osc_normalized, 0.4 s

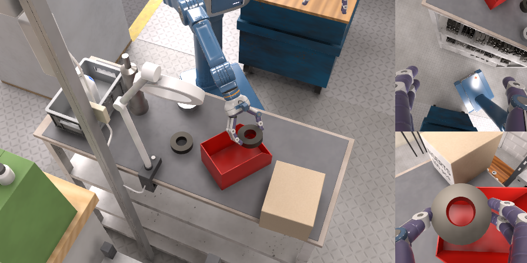R 863 -211 1188, 67 15 -73, 22 -98 0, 80, tips 0 -50 146, 12 48 147, -12 46 146. L 548 236 1358, 23 -31 -92, -49 -86 16, 126, tips 0 75 145, 12 -74 147, -12 -74 147. Camera 1620 -626 2531, -52 16 -84, 36 93 -5

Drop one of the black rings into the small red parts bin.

[0.005, -0.008, -0.073, 0.000, 0.000, 0.000, -0.04, 0.000, 0.000, 0.000, 0.000, 0.000, 0.000, 0.000, 0.000, 0.000, 0.005, -0.001, -0.002, 0.000, 0.000, 0.000, -1.00, 0.000, 0.000, 0.000, 0.000, 0.000, 0.000, 0.000, 0.000, 0.000]
